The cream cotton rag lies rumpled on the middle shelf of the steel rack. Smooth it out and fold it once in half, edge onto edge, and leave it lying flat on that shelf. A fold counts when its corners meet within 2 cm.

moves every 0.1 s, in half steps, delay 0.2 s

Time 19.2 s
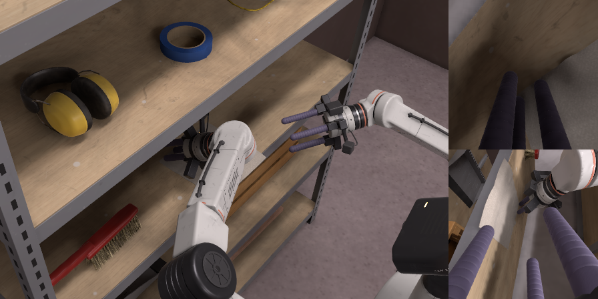C546 R551753500405521478503434425070e698778494 L479767503437562548577540550026e500715376

R469522486 L529472495500514509520
R482512491 L534472492501518511500
L540472491500522513520
R501496497 L547474492501526515500
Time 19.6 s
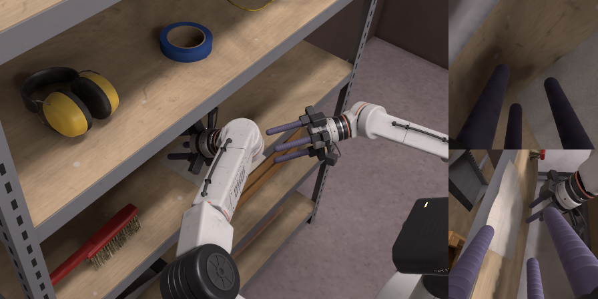C546 R543759497405521478503434425070e696774497 L485761502438558553579544543062e500711373

L549474492501528515516
L548478490501528515500
L548480488502528517505
L546486484500526518500
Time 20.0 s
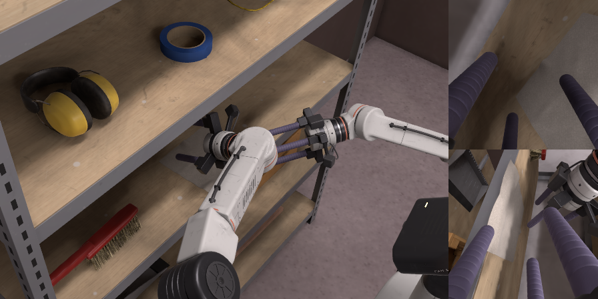C546 R543759497405521478503434425070e696774497 L495755501444551565580554527095e499708366

L541490480502526517500
L535496476501526515500
L529500473501526515496
L525502468500526518500
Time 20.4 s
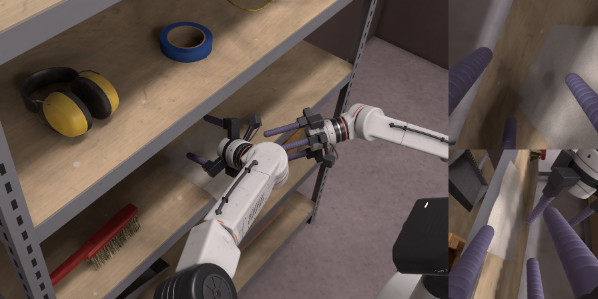C546 R543759497405521478503434425070e696774497 L505753497452544576576564512100e497707359

L520504464501528520492
L517506458501530520500
L514508455502530521495
R499498498 L512506456502532521500
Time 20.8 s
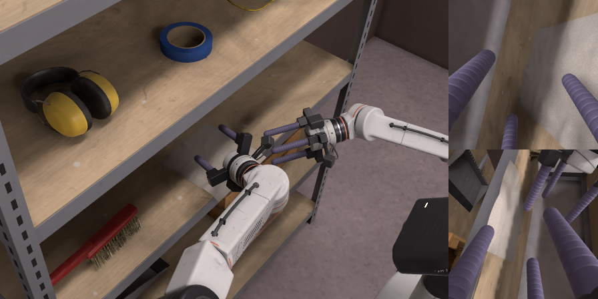C546 R543759497405521478503434425070e696774497 L510754490463537585567575497092e492709348

L510508457503532521495
L510508457504530522500
L509508460504528522495
R501498497 L509506460505528520500
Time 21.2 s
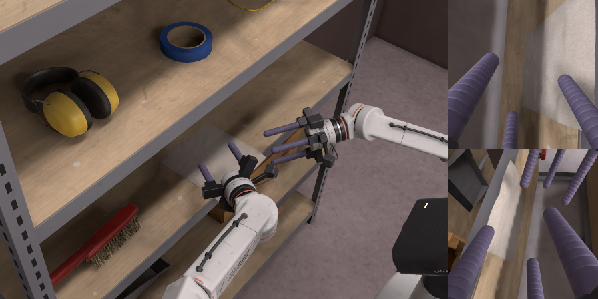C546 R542759497405521478503434425070e696774497 L513756481478531593551585484082e485715333

L508506463504526518496
L509506464506524517500
L511506468506522517497
L508506471505520515500
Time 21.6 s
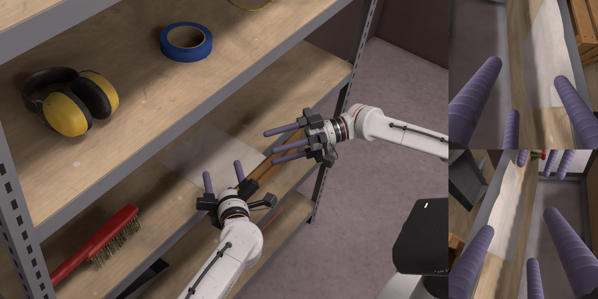C546 R542759497405521478503434425070e696774497 L515757473493525597533592479073e481722321

L508502476505516511500
L506500484503510505500
hold
L502498499
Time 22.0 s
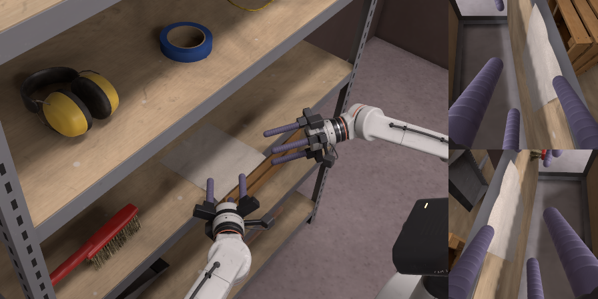C546 R542759497405521478503434425070e696774497 L517759467504521598520596479070e480727314

hold
R499500498 L499500498502500499500
R496516500499500507500 L497518504506500499500e483528511
R490536503497500512500 L494538510512500501500e472554520
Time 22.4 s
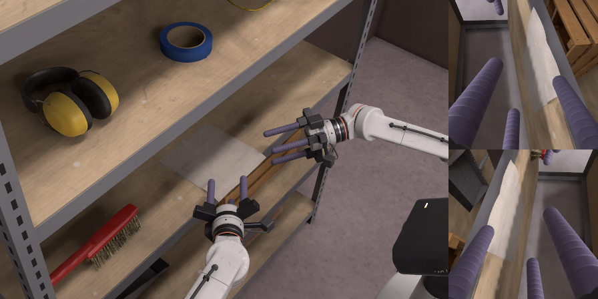C546 R542759497405521478503434425070e696774497 L517759467505521598520596479070e479728314

R484546503497500512500 L492544515515500499500e470562526
R477544502497500512500 L492542520514500497500e473560531
R471534501497500512500 L495536527511500499500e479546539
R464520495 L499522538507500501500e488524548
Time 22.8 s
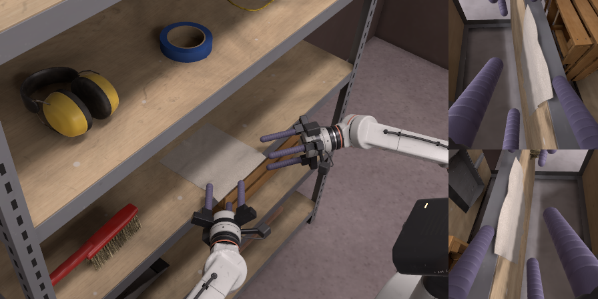C546 R539767498403513478508434426070e696776496 L516767470505513599520597487070e473739320

R459506489500500500497 L503506543504500500496
R469498491495502498500 L502498528501500493500
R487494495488502497490 L500494509498498487487
R497490499480502496500 L498488501498498479500
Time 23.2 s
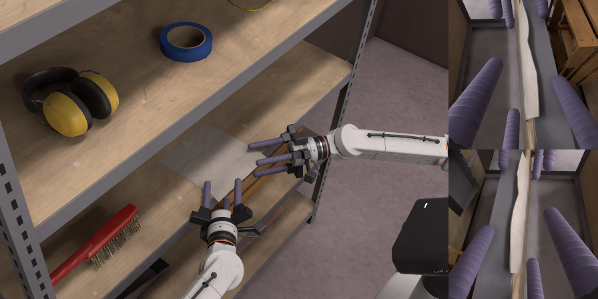C546 R531771497403509477511432427067e690766501 L516771479505508600521597491069e472742329

R499486503475502494493 L496486500499498471493
R501492502472502493500 L495494498499496471500
R501494502475502494497 L496496497499496476496
R502502499483502497500 L499502498500498482500
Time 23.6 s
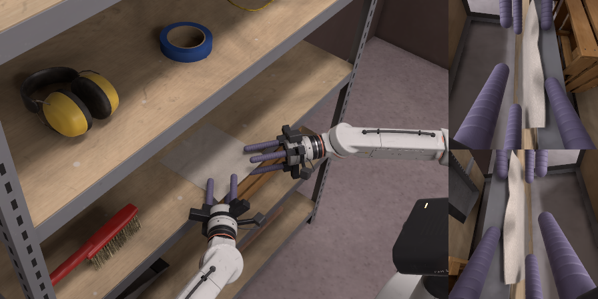C546 R530770498403509478507421439053e689765501 L515770479505509599538592490050e471744329

R502508499490502498490 L499508498501500488491
R504506498495502498500 L500508496499500494500
R507504501497500499484 L498504492499500498490
R512504501 L499504489500500500490
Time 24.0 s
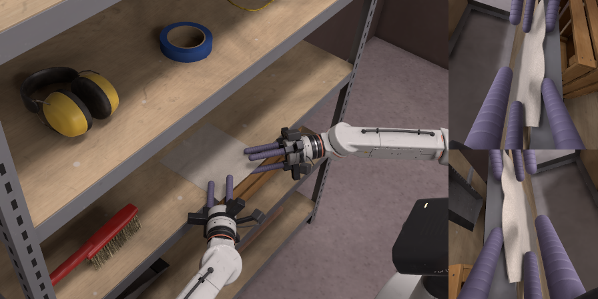C546 R530771498403509478504414449040e690765501 L515771479505508600549587490037e470747328

R512504505499502498486 L497504488500500500490
R511504504 L497502488499500498490
R512504505 L497502488499498498495
L498502492
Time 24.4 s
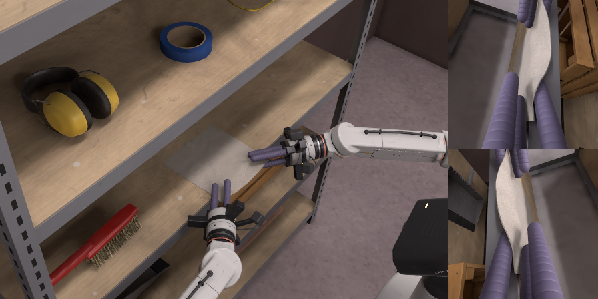C546 R532771498403508478504414449015e692769500 L515771477505508600549587490016e470748326

L500502496498500501500
R502504499
hold
hold
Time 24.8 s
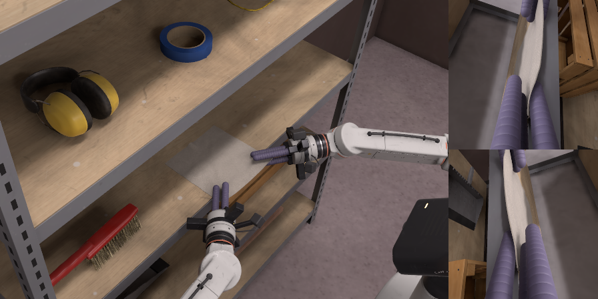C546 R533771499403508478504414449015e692770500 L514771476504508600549586491013e470748325

R501500497504500500486 L501500497500500504494
R502496495507498501500 L503496496499502507494
L503494496500502504494
R501492497504500500500 L501492497500500504500
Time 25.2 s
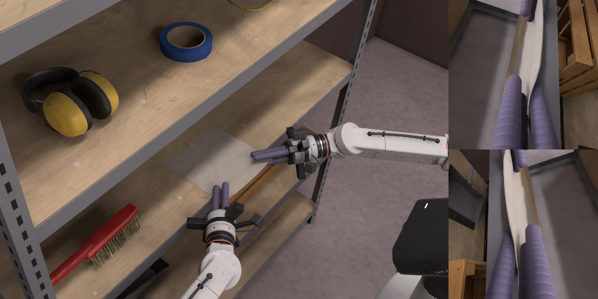C546 R533771499403508478505415448009e692771499 L514771476505508600548587490009e471747325

R496482497515498499500 L499482503498502514500
R491470500526496498500 L497470508495504527500
R485462505532494498500 L493462512493506530500
R482458509530494497500 L485460514491506527500
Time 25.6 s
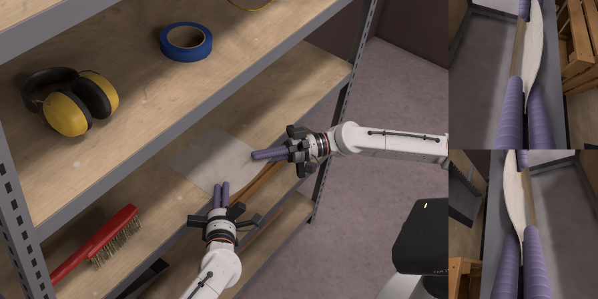C546 R533768499403510477505420441009e691767500 L514768477505510599540591489009e473740326

R479460512511496490500 L481462516486504509500
R478466515489500483500 L479466517483500488500
R478470515473504477500 L479472517482498471500
R477474516463506474500 L477474518480496459500
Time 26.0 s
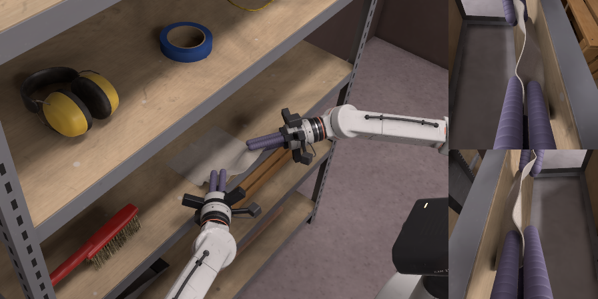C546 R528760502405519475504428431009e685753503 L511760481507519598528594480009e480723327

R477480516457508472500 L477478518479492452500
R477486516456510473500 L479486517480488450500
R478494515456512473500 L478494515481486451500
R478502515456514473500 L477500516481486451500
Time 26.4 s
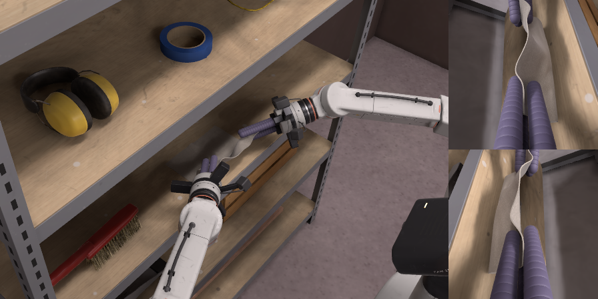C546 R523755506409531472484412455009e676737503 L506755485511531595557576469009e490708331

R478506515454518474500 L477506516480484450500
R478508515451520473500 L478508515479480448500
R478510515451522473500 L480510514481478447500
R480512514451524473500 L480512514481476447500
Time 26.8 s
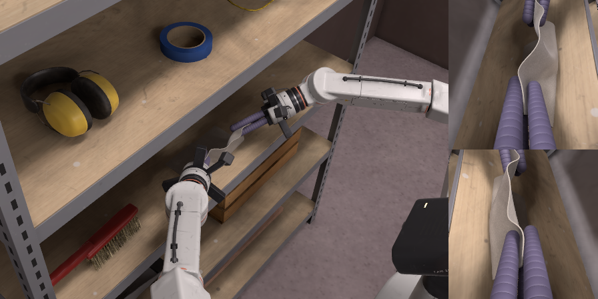C546 R518756510413539470462408491009e667725501 L501756489514540591585543468009e503697340

R480512514454524474500e454468493 L480512514482476449500
R482510513454524474500 L482510513484474450500
R484512512455526475500 L481512511484474450500
R484512512456528477500 L482514509484474450500
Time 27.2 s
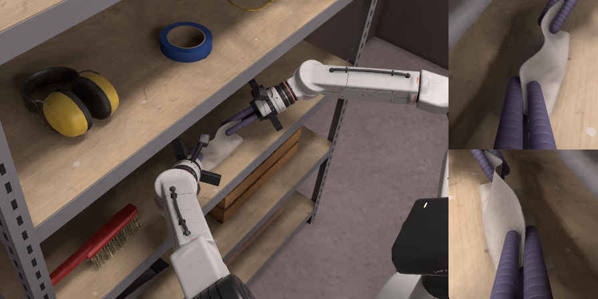C546 R513759513417546469445423532009e657717499 L496759493516547587598501482009e512692351

R486512511456528477500 L485514510485472452500
R486512511456528477500 L486514511485472452500
R486514509456528477500 L485514510485472452500
R486514509456528479500 L485514510486472453500
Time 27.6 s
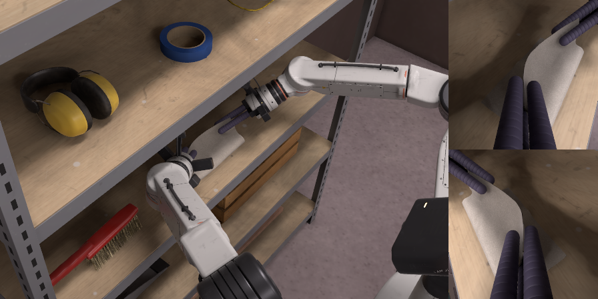C546 R510762517419550469444451567009e648711496 L492762496516551585593463504009e517691359

R486514509459526480500 L486514509488474457500
R488512508464524482500 L488512508488474461500
R490510507470522484500 L489510505491478467500
R494506505476518487500 L491506504491482473500
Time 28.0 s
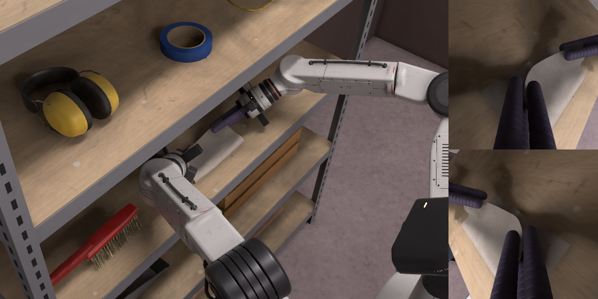C546 R507766519422553468455486588009e640708494 L489766498517553583571435527009e519693365

R496502500486510494500 L496504502495490485500
hold
hold
hold
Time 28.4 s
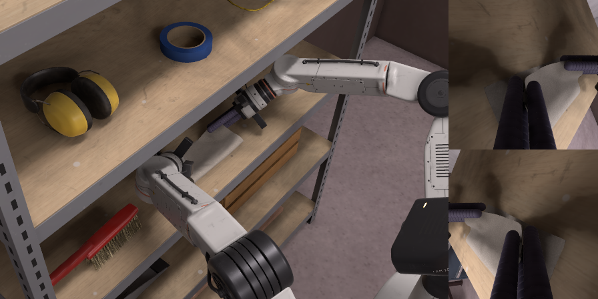C546 R505768520422554468464503593008e638707493 L488768500517555582556426538009e520693368

R495498503 L494498501
R490498507 L489498505
R488500508 L488498508499500498500
R490498507 L492498506
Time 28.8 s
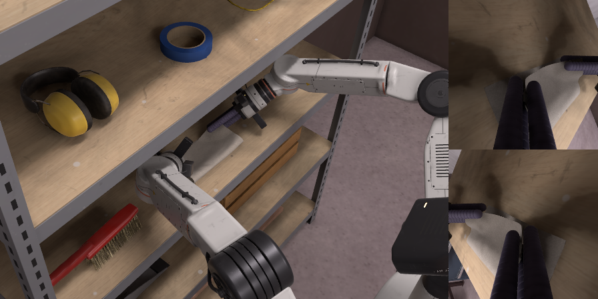C546 R504768521422554468464503593008e636707493 L487768500517555582557427538009e520694369

L496498502
hold
hold
hold
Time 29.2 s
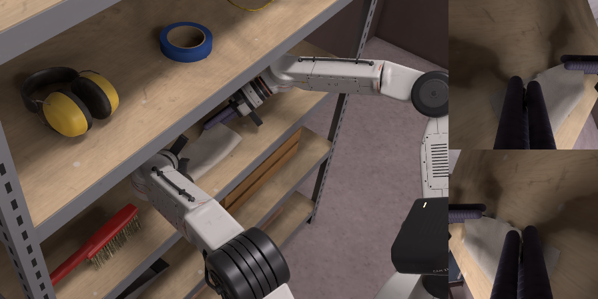C546 R503768523422554468464503593008e635708494 L485768502518555581556426538009e519695370

R499496498499500498510 L499496498502500499510
R499492498499500498517 L499492498502500499517
R501490497 L501490497
R504488500501500502513 L500488496
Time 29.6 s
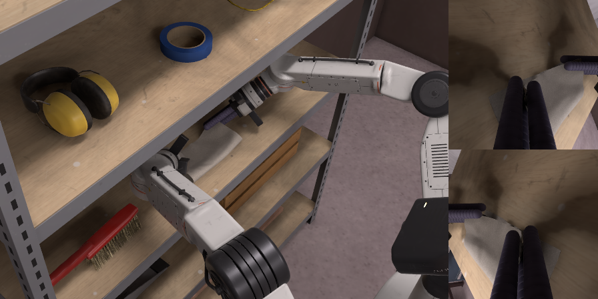C546 R503767523423555468464503593009e634707494 L485767502518555582556426537016e519695370

R515486508 L491486482
R529486519 L483486464
R541482525 L479484452
R546478522503500501515 L484480448501500502516
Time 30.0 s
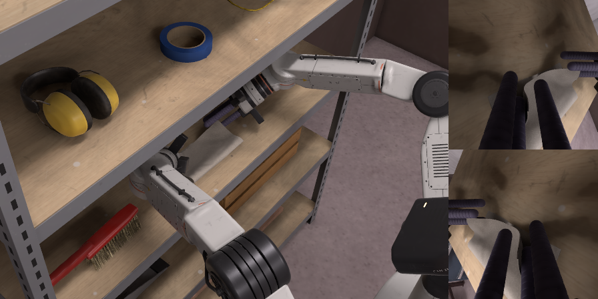C546 R505765524422554468464503593027e637707494 L484765499518555582556426538026e519694366

R549474505510498506500 L501474446505502511500
R552466484518494514527e573502495 L521468447510506522540
R559460471528492520500e602520499 L538460446516508532539e504474418
R561458466536492523530e619540502 L545458447517508539535e497482402
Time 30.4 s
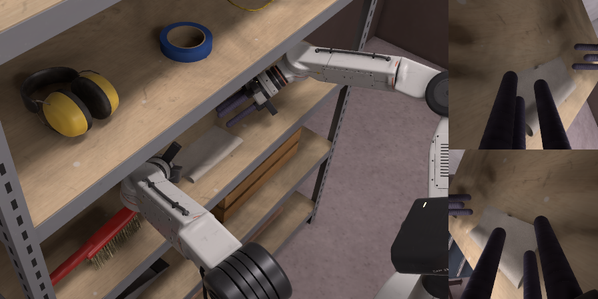C546 R517760527420552471463494593058e650707493 L483760487515552584562429533053e520688354

R548466466532494520500e596540500 L538466455514506533500e494492419
R530478474522496514500e558532501 L525478470510504524500
R521486483517496507500e544544512 L516486479506504517500
R519486484514496506500e546570526 L517486481505504515500
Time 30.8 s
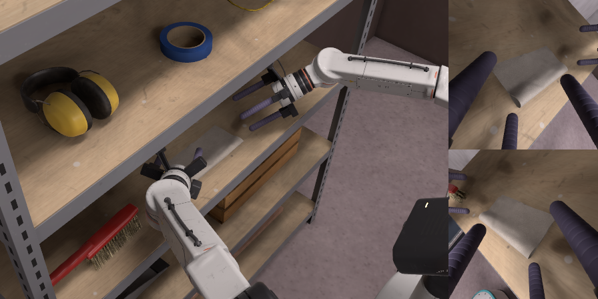C546 R527753521414545478462470587088e671715492 L491753478507546589579443524088e519686336

R520484486513498509500e543580528 L517484481505502515500
R514488491510500506500e524554517 L511488486504500509500
Re503518507 L504496494502500504500
hold
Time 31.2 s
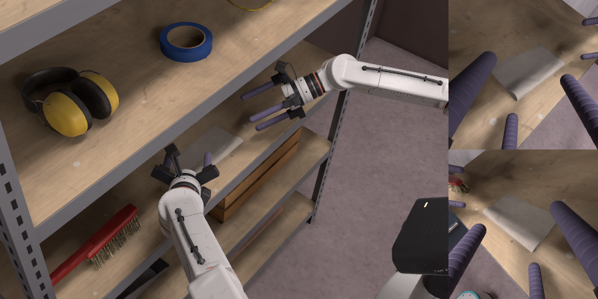C546 R531750518411542481462458583088e680729497 L494750474503543590585452520088e518686328

R499498498
hold
hold
R503496496
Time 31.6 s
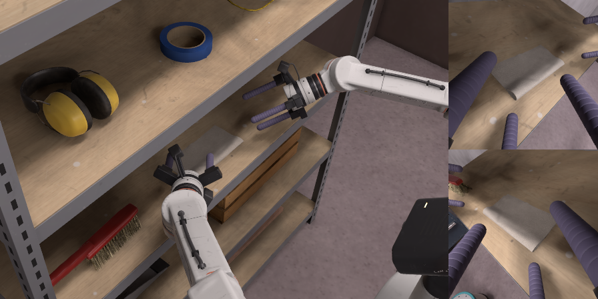C546 R531750518411542481462457582088e680729497 L494750474503543590586452520088e518686328

hold
hold
hold
R519498493499500503509e517544512 L508498480502500499509
R538496486498500505500e536592520 L517498461506500499500
